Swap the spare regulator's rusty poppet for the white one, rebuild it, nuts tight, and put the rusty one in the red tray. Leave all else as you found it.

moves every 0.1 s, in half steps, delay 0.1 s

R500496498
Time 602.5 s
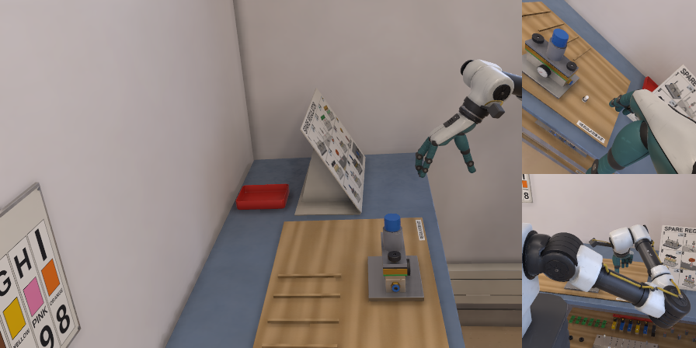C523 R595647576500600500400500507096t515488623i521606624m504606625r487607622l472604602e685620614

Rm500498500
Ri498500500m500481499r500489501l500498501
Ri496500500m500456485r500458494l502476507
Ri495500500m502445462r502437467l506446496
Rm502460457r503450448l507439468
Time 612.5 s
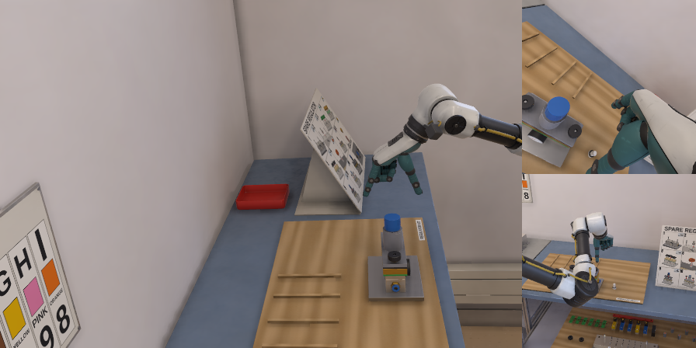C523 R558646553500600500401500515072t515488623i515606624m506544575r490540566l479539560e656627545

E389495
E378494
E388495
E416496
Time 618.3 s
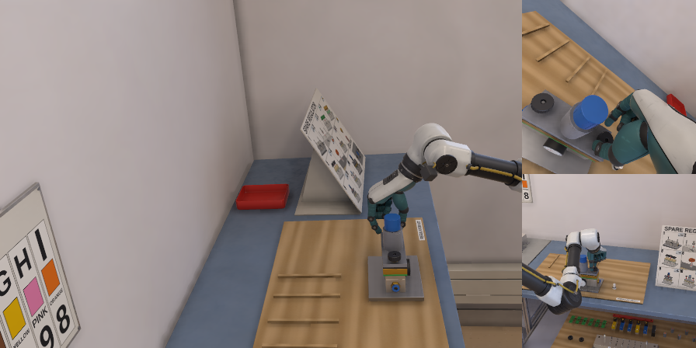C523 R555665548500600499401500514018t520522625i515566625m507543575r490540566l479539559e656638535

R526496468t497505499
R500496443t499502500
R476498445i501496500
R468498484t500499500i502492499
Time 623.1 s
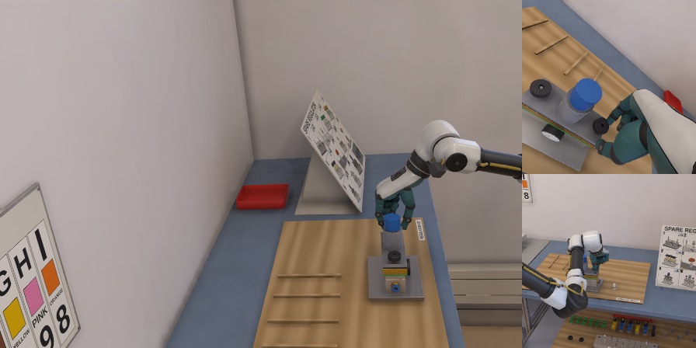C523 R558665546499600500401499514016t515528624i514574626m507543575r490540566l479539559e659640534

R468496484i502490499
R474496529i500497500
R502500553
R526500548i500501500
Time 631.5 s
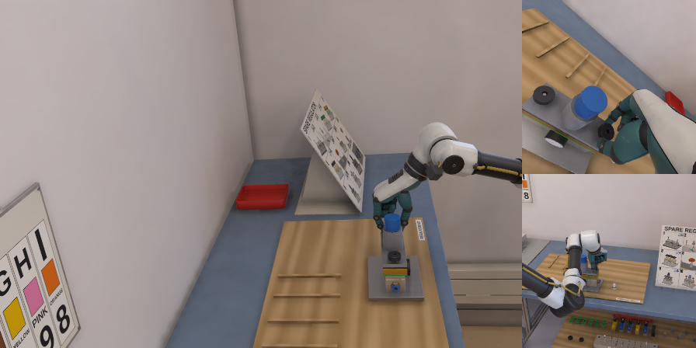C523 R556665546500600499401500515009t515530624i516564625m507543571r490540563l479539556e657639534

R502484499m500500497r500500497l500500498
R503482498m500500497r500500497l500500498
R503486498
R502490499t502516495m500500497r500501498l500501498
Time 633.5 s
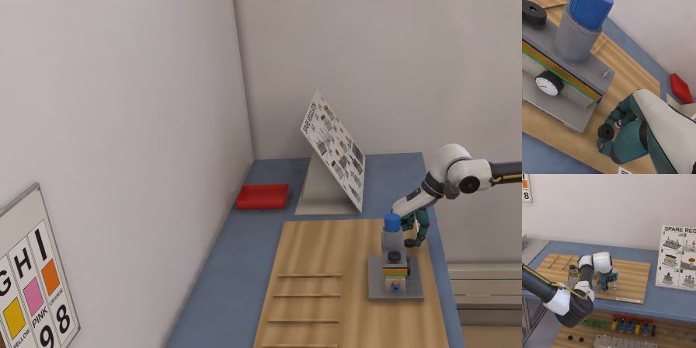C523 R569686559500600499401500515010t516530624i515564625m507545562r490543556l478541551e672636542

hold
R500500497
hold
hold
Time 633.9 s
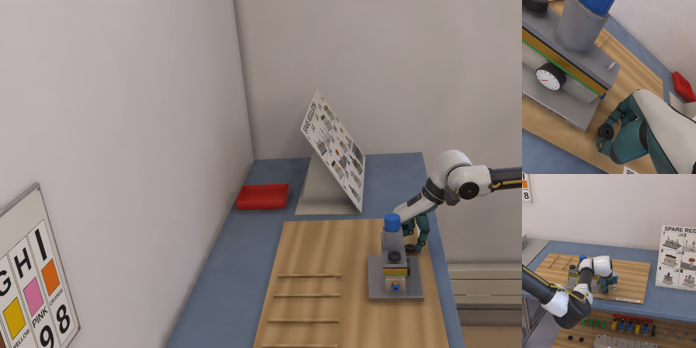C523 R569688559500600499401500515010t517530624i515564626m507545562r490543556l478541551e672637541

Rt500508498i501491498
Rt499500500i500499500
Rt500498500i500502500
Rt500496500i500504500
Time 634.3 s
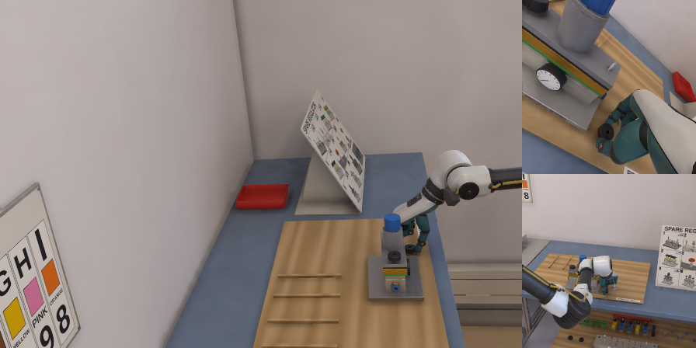C523 R569688560500600499401500515013t516527624i515566626m507545562r490543556l478541551e672637541

Rt500491500i500510500m500500502r500499502l500499502
Rt499491500i500509499m500497504r500498506l501497503
Rt499495500i500505499m500498507r500499504l500498505
Rm500498508r500499503
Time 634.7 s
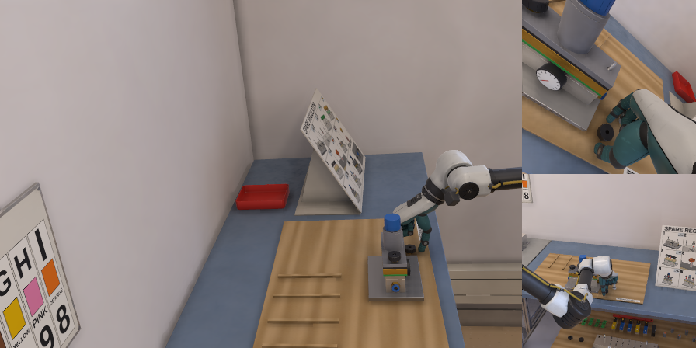C523 R569688560500600499401500515025t516519624i515575625m507543567r490541560l479539554e672637541

Rm500500506r500499505l500500502
Rm499501504l501500502
R502482499r500500504
R502458499m500501502l501500502
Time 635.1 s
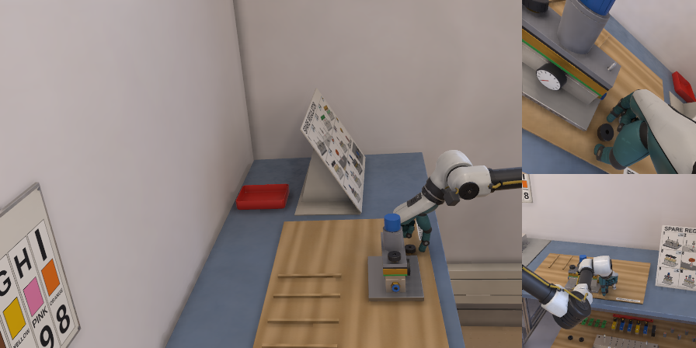C523 R569687560500600499401500515025t516519624i515575625m506543573r490540565l479539557e672636542

R500430497l500500502
R500406497
R498396491
R497396482502500499500
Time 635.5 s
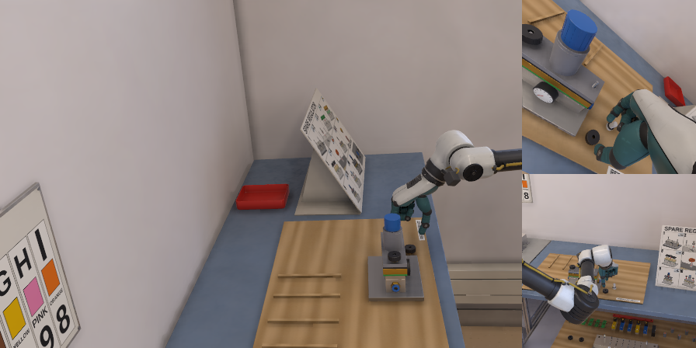C523 R569671559500600500401500515025t516519624i515575625m506544574r490540566l479539559e673626550

R492400469506500498500
R485404454509500498500
R479414436512498499500
R477428422513498498500
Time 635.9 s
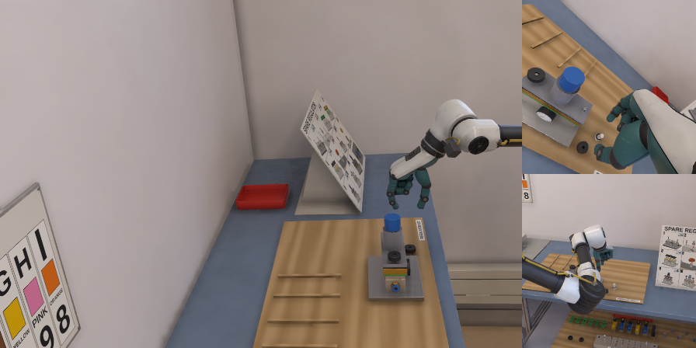C523 R566652551500600505401500515025t516519624i515575625m506544574r490540566l479539559e667625550

R474446412516494498500t499502500i500499500
R473464403522486499500t500508499i501493499m500500498r500500499l500500499
R472480396526480498500t500504500i500496500m499500500r499500500l500500501
R471496392528478497500t500503500i500497500
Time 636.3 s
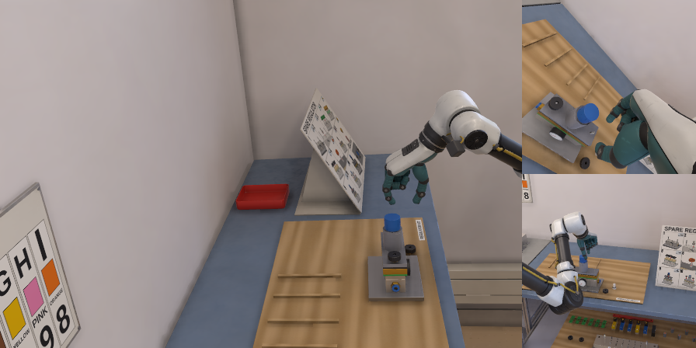C523 R560644533500598519400499507018t515525624i515570625m506544573r490540565l478539559e648643523

R470514397526478498500t500502501i500498501m500500501r500500501
R473530408524478499500t500503500l501500500
R479540428520482500500i500496500
R486546455513488500500t500503499
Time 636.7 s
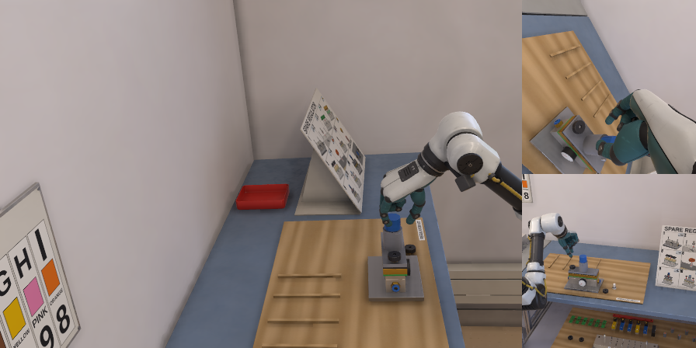C523 R554649515497594535400500492014t515527624i516568625m506544574r490540566l479539560e641650492

R492536479506492501500t500508498i500492498m500500498r500500498l500500498
R497518492t500502500i500497500m499500500r500500499l500500499
Rt500507498i501493498m500500498r500500498l500501498
Rt499495501i499503501m500500501r500500501l500500501
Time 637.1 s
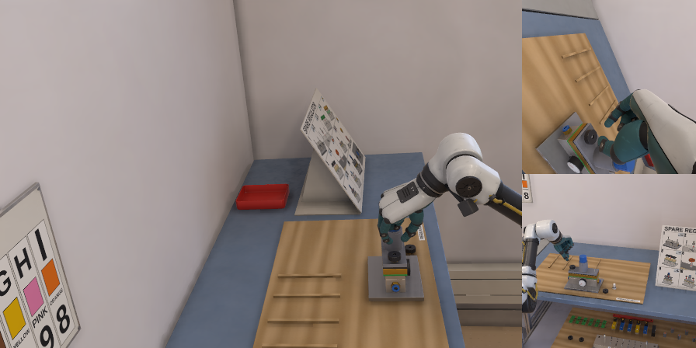C523 R553654513496593537401500488007t515532623i516563625m506544573r490540565l479539558e643651488

hold
Rm500500502
R503500498t500498501
R502520496
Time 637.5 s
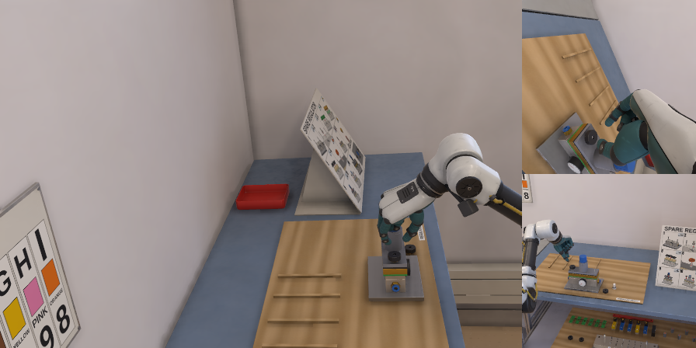C523 R553654513496593537401500488013t515527624i515566625m506543574r490540566l479539559e643652488

R500542493
R501552494
R500546500
R488526517
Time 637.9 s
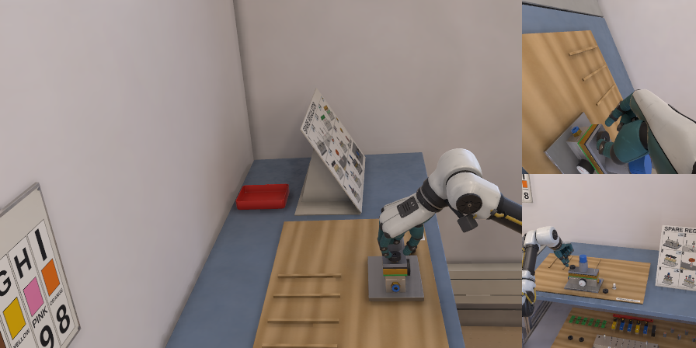C523 R553664512496593537401500489013t515527625i515566625m506543574r490540566l479539559e647654487

R475508534
R488498547
R512498549
R530500520t494507499
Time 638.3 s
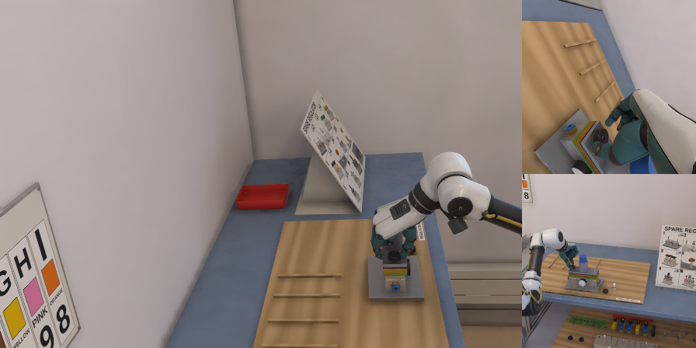C523 R551666520496593537401500489016t516524625i515566625m506543574r490540566l479539559e647653496

R532496476500498500500t498504499
R516494445t500501500
R493494440i501495499
R475494476i502492499
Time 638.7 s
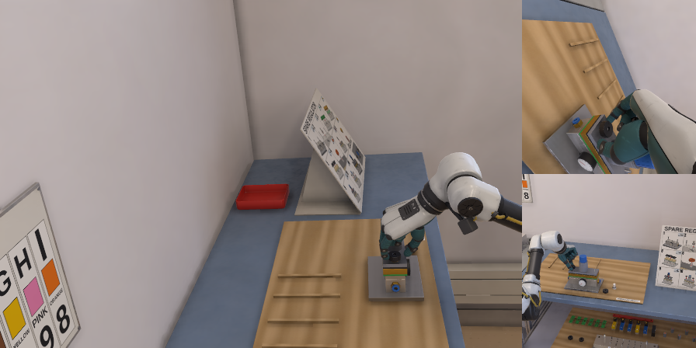C523 R553666514496593537401500488014t515528625i515568626m506543574r490540566l479539559e649654489

R467496522
R486498551i500499500
R511498552i499500500
R531500522t493507499
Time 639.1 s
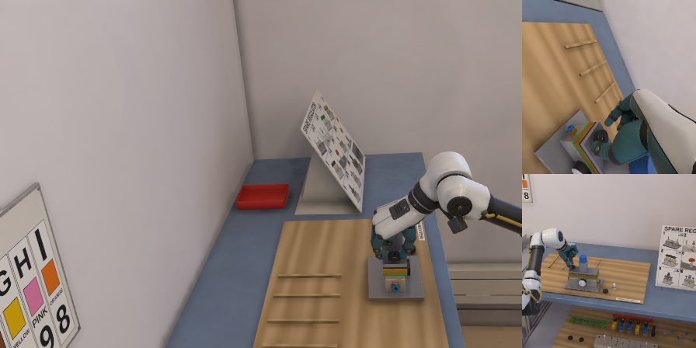C523 R551665520496593537401500488016t517524625i515566625m506543574r490540566l479539559e647652496

R535498476
R518496444t500501499
R494496439
R476496475i502492499
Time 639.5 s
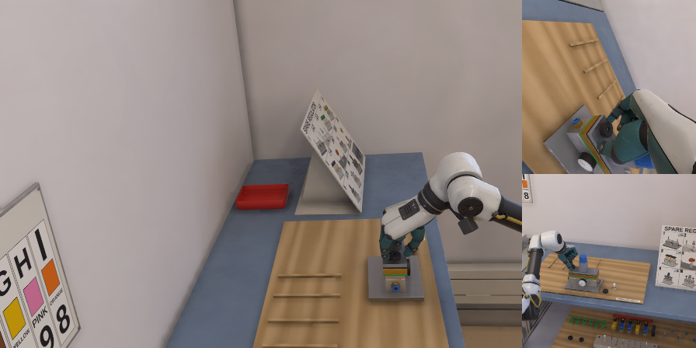C523 R554665514496593537401500488013t515528624i515568626m506543574r490540566l479539559e649654488

R470496523i501497499
R487498552i500499500
R511498552i499501500
R527500520t494505500
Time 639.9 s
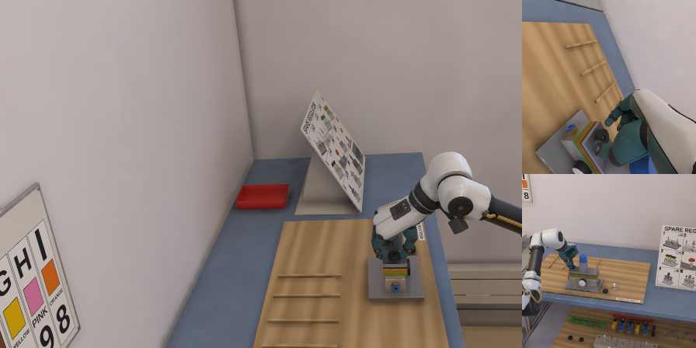C523 R551665520496593537401500488016t517524624i515566625m506543574r490540566l479539559e647653496

R530498477t497504500
R514496445t499501500
R491496442i501495499
R473496478i501492499
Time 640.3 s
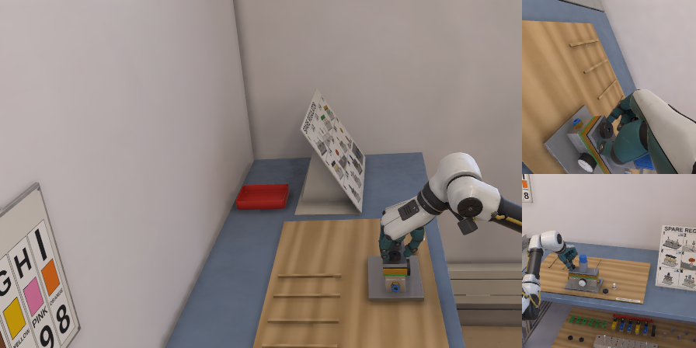C523 R553666513496593537401500488013t515528624i515568626m506543574r490540566l479539559e648654488

R468496524i500497500
R488498554i500499500
R514498555i500501500
R528502524t493506500
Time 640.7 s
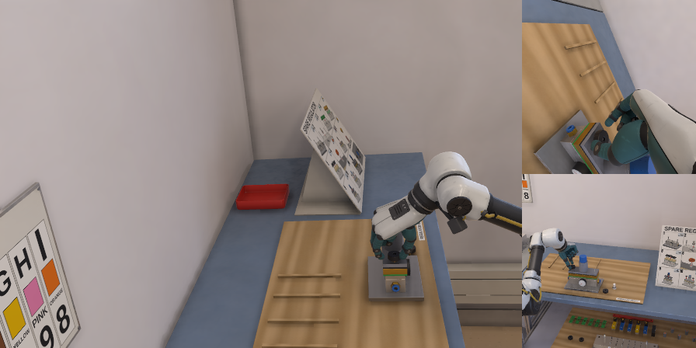C523 R551665520496593537401501488016t518524625i515566625m506543574r490540566l479539559e647652496

R530498477t496505499
R515494444t499501500
R494494442
R475496476t501499500i501493499
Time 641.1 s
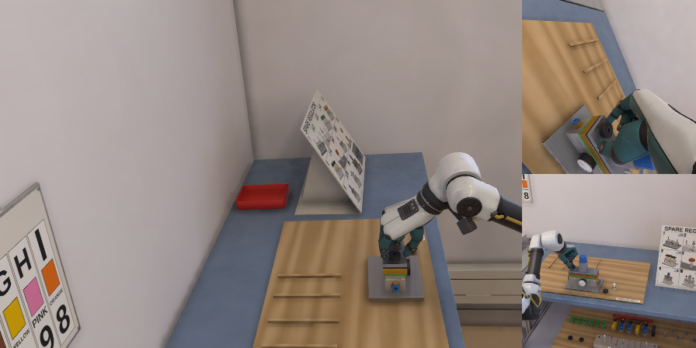C523 R553665514496593537401500488013t514528624i515568626m506544574r490540566l479539559e648654489

R470498523i500497500
R487498552i500499500
R512494553
R530498523t493506499
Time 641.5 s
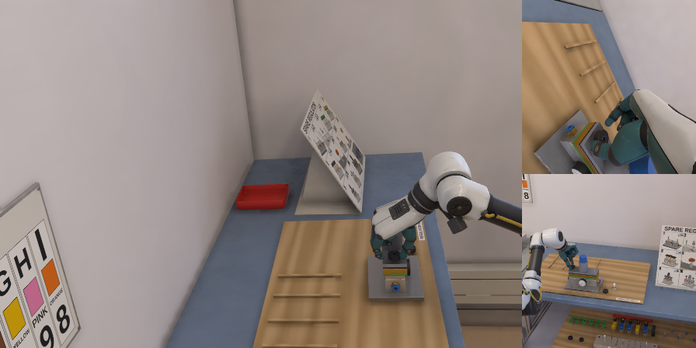C523 R551665520496593537401501488017t518523625i515566626m506544574r490540566l479539559e646652496

R533498478t496505499
R516496445t499502500
R493496440
R475498474t501500500i501493498
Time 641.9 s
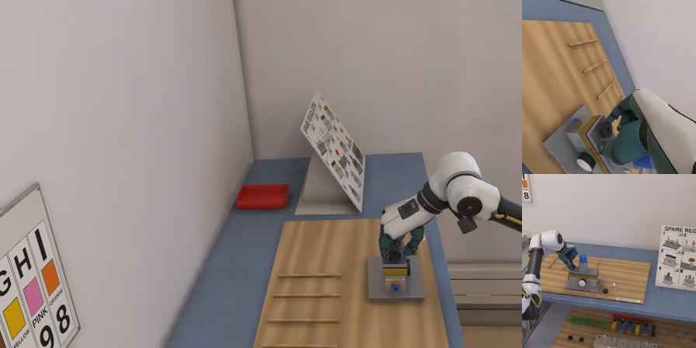C523 R553665514496593537401500488013t515528624i515568626m506544574r490540566l479539559e648654489

R467498520i500497499
R487500552t500499500i500499500
R514498555i500501501
R532502523t493505500
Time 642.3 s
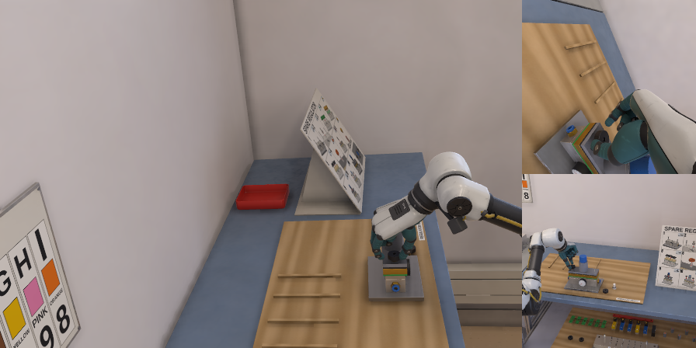C523 R551665520496593537401501488017t518524625i515566625m506544574r490540566l479539559e647652496

R534498475t496505499
R517496442t499502500
R493496440i501494499
R475496476t500499500i501491498
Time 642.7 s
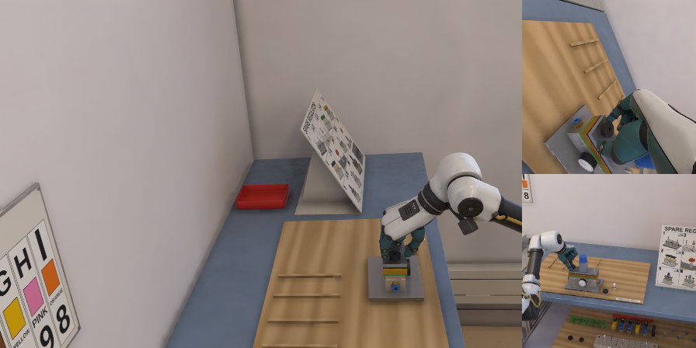C523 R553666514496593537401500488013t515528624i515568626m506544574r490540566l479539559e649654488

R470496523i500497499
R488496554
R514496555i500501501
R531500522t494506499i500501500
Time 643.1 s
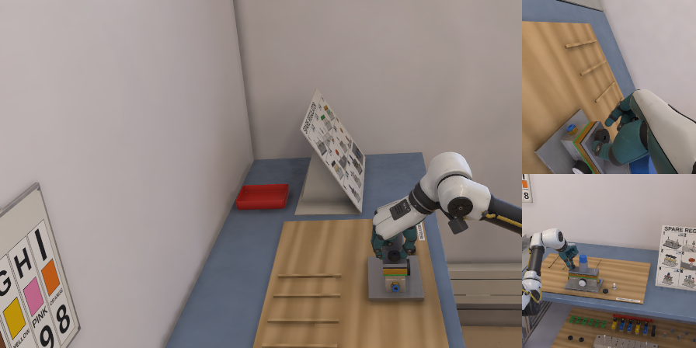C523 R551665521496593537401500488016t517524625i515566625m506544574r490540566l479539559e647653496

R534498475
R515496444t500501500
R494496439
R490496457i501491499
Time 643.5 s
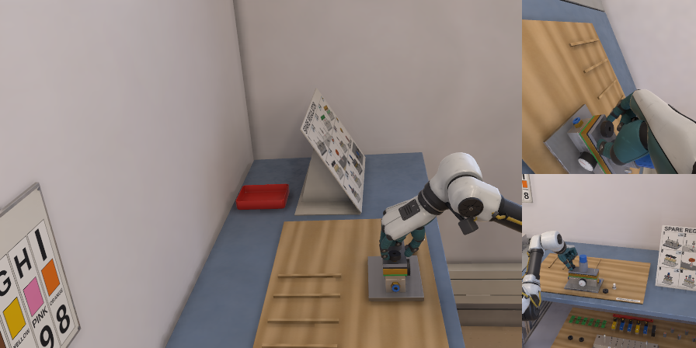C523 R554666514496593537401500488014t515527624i515569625m506544574r490540566l479539559e649654489

Ri500497500
Ri500499500
hold
R502496499
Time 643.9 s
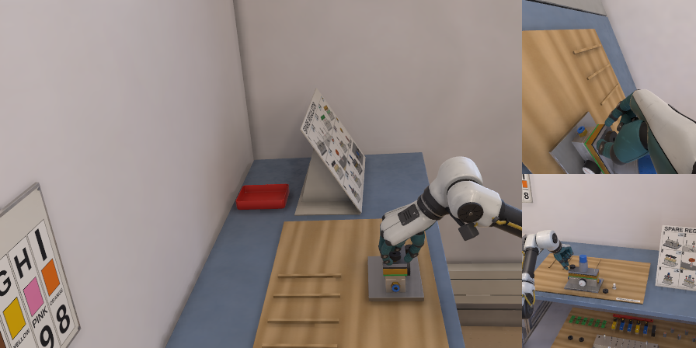C523 R553666512496593537401500488013t515527624i515566625m506544574r490540566l479539559e648654487

hold
hold
R502494496
hold
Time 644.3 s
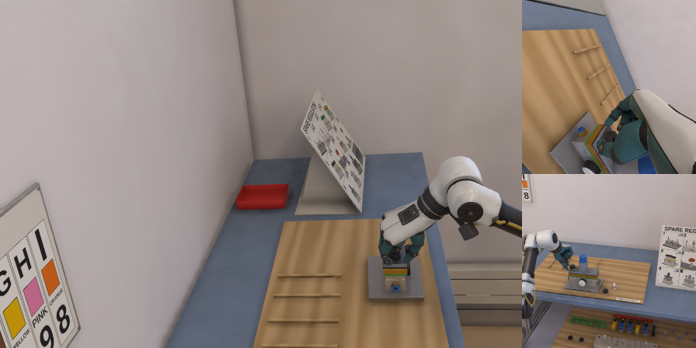C523 R553665512496593537401500488013t515527624i515566625m506544574r490540566l479539559e648654487

hold
hold
R484498519
R472498539
R485496554
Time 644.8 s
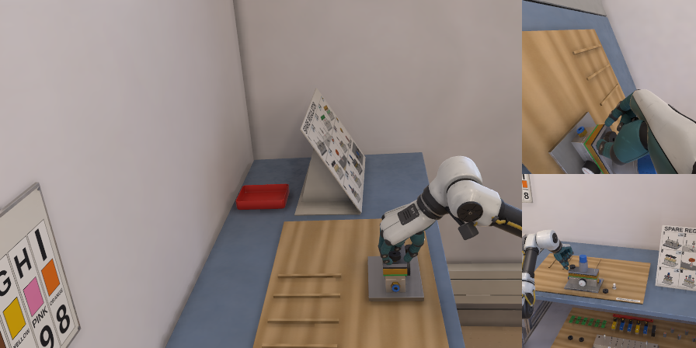C523 R551665514496593537401500488013t515527624i515566625m506544574r490540566l479539559e646653491

R511496552
R528500521t494508499
R533498478
R516496445t500501500
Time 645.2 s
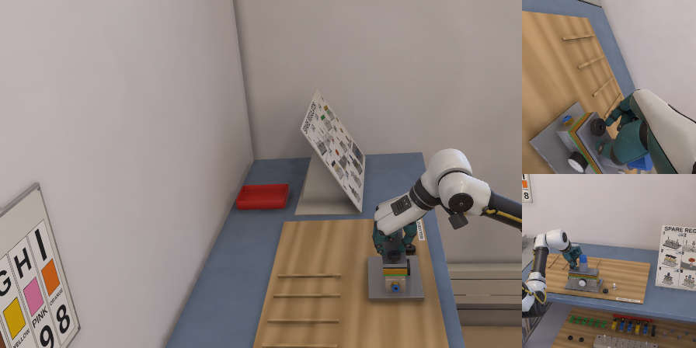C523 R553666521496593536401500488013t515527624i515566625m506544574r490540566l479539559e650654496

R491496442
R475496476i501492499
R470498520i500497500
R488500551i500499500
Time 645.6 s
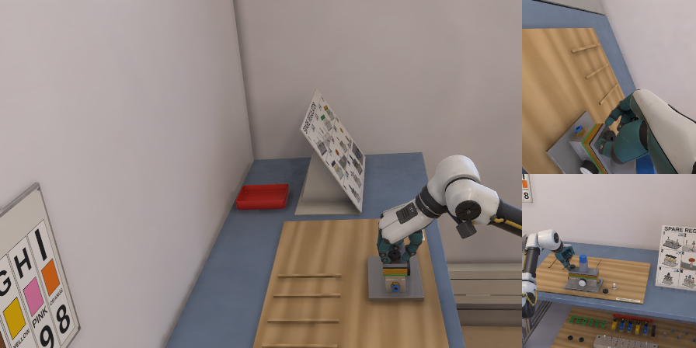C523 R551665514496593537401500488012t515527625i515566625m506544574r490540566l479539559e646653491

R512498553i500501500
R530500523t493507499
R533496478
R516496445t499501500
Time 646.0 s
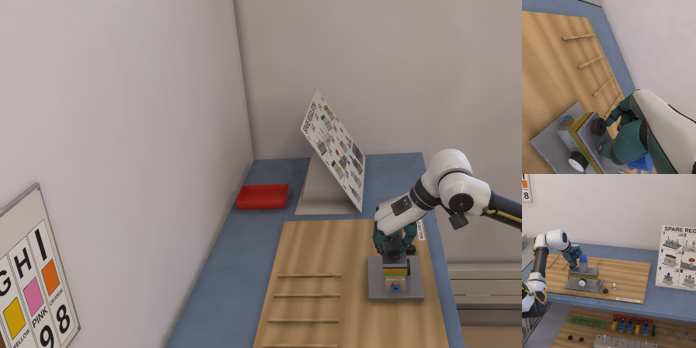C523 R553666521496593536401500488013t515527625i515567625m506544574r490540566l479539559e650654496

R491496442
R473496478t501499500i501492499
R468496521
R488498551i500499500
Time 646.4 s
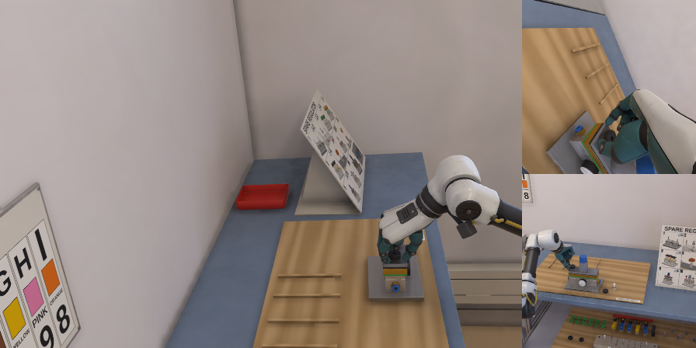C523 R551665514496593537401500488013t515527625i515566625m506544574r490540566l479539559e646653491

R513498550
R530502517t494508499
R535498474t497504499
R517496442t499501500
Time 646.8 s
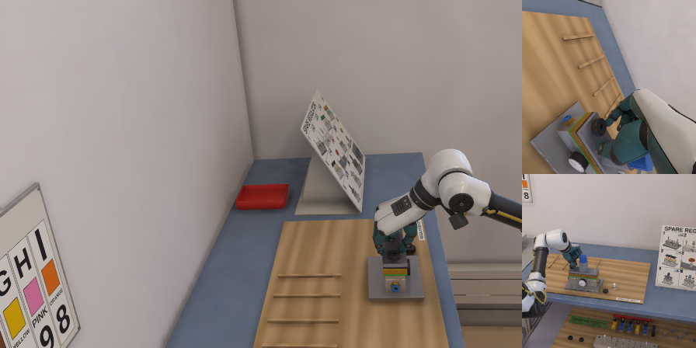C523 R553666521496593536401500488013t515527625i515567626m506544574r490540566l479539559e650654495

R492496439
R474496475i501491498
R470496523t501500500i500497499
R488498554
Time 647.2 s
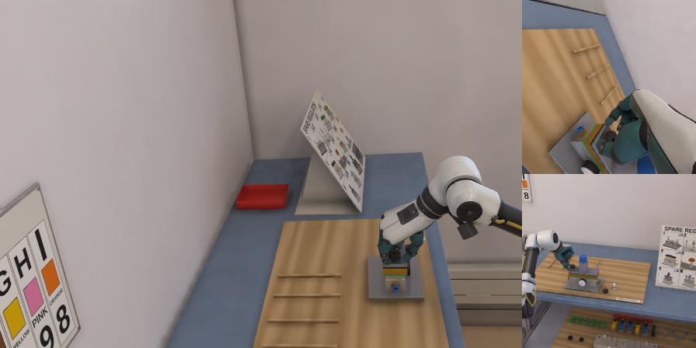C523 R551665514496593537401500488013t514527625i515566625m506544574r490540566l479539559e646653490

R514496555i500501501
R528498521t494506499
R532496476t497504499
R515496444t499501500
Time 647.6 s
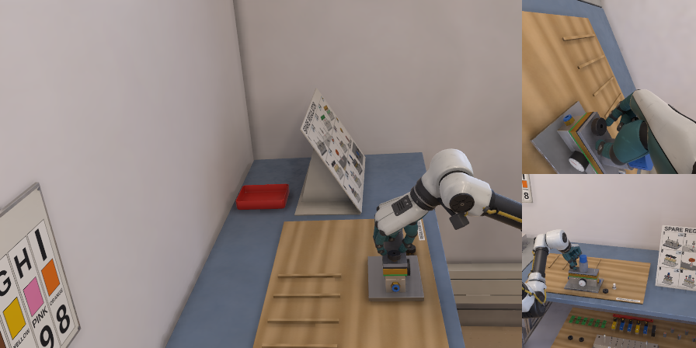C523 R553665521496593536401500488014t515527624i515568626m506544574r490540566l479539559e650654495

R493496440i501495499
R475496474i501491498
R468498521i500497499
R487498552i499500500
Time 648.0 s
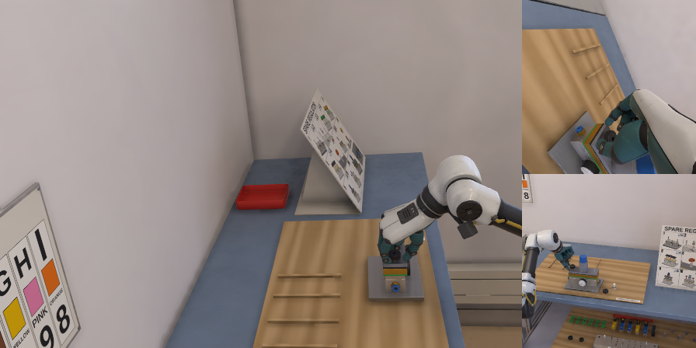C523 R551665513496593537401500488012t515528625i515565625m506544574r490540566l479539559e646653490

R512496553i500501500
R531500522
R534498475t497504499
R515496444t500501499
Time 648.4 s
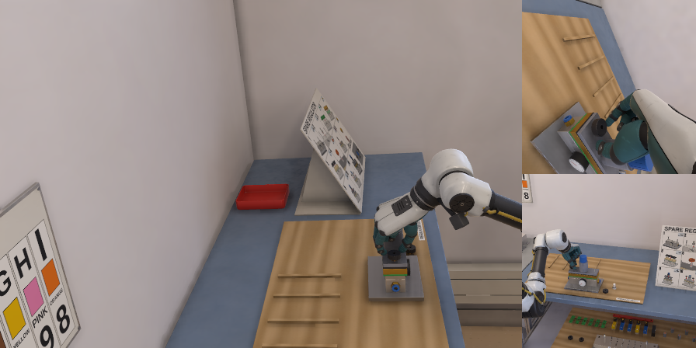C523 R554666521496593537401500488014t515527625i515568625m506544574r490540566l479539559e650654495

R492498439
R474496475t501499500i501491499
R467496522i500497500
R487498552i500499500
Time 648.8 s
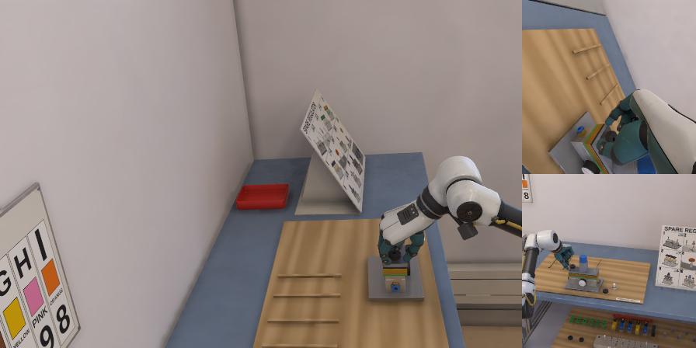C523 R551665513496593537401500488013t515527624i515566625m506544574r490540566l479539559e646653490

R512498553i500501500
R531500524t494506500
R533496480t496505499
R516496445t499502500
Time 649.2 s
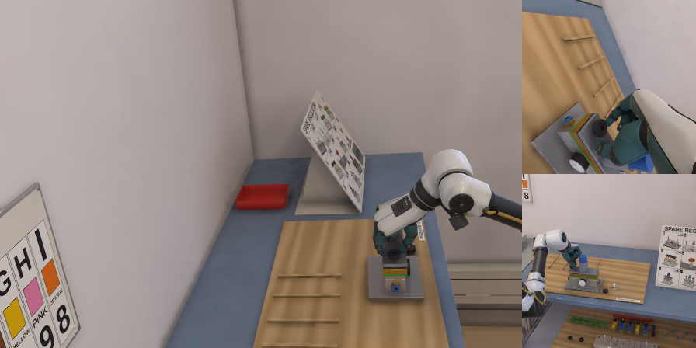C523 R553666521496593536401500488014t516527625i515568625m506544574r490540566l479539559e650654495

R495498436i501495499
R491498454t500499500i501492499
Ri500497500
Ri500499500
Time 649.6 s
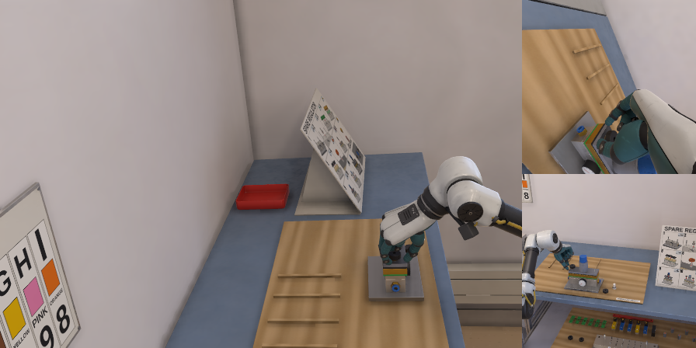C523 R553666511496593537401500488012t515528624i515566625m506544574r490540566l479539559e648654486

R501496502
hold
hold
R485496516i499501500
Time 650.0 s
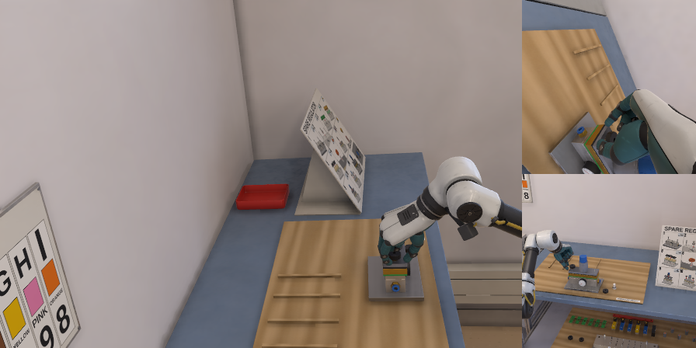C523 R553666512496593537401500488013t515527624i515566625m506544574r490540566l479539559e648654486

R474498539
R489496556
R514496552t497502500
R530500523t493507499
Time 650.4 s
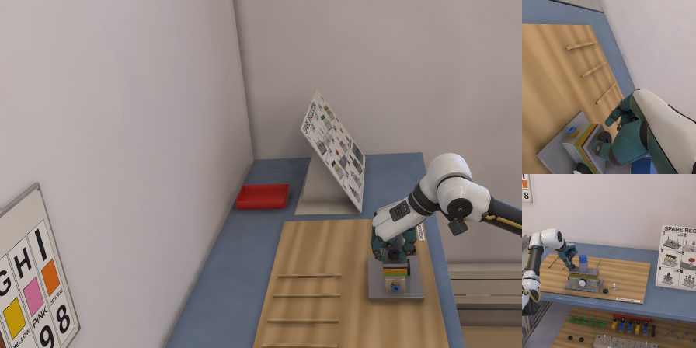C523 R551665520496593537401500488016t517524625i515566625m506544574r490540566l479539559e647652496

R533498478
R516498445t500501500
R492498443i501496499
R475496476i502491499
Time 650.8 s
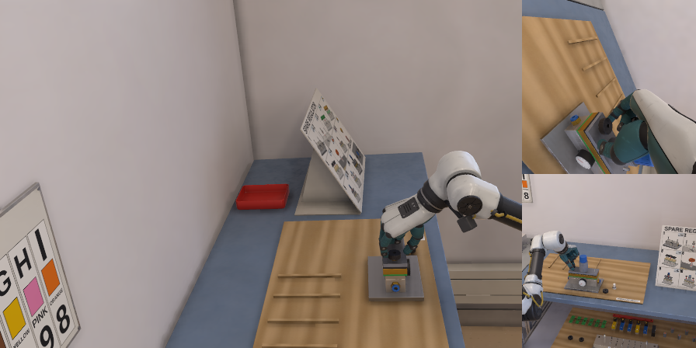C523 R554666516496593536401500488015t514528624i514571626m506544574r490540566l479539559e649654489

R470494523i501496500
R487496552i500499500
R511496554
R527500520t494507499
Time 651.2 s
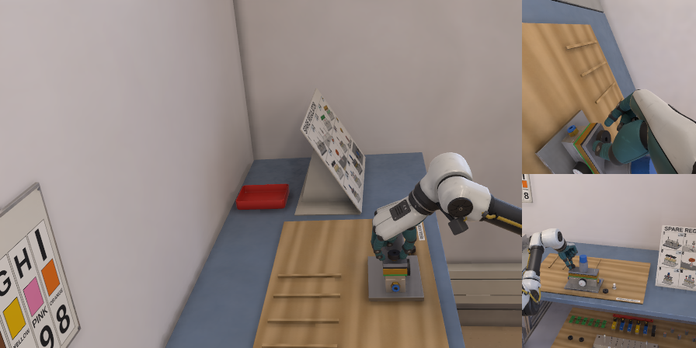C523 R551665520496593537401501488017t518522625i516566625m506543574r490540566l479539559e647652497

R532496473t498503499
R517496442t500501500
R491496442
R473496478i501492499
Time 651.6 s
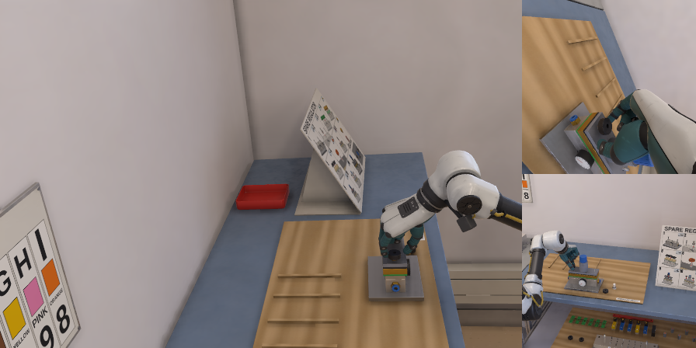C523 R554665516496593536401500488015t514528624i515571626m506544574r490540566l479539559e648654489

R467498522i500497500
R487500552i500499500
R510500553
R528502521i500501500
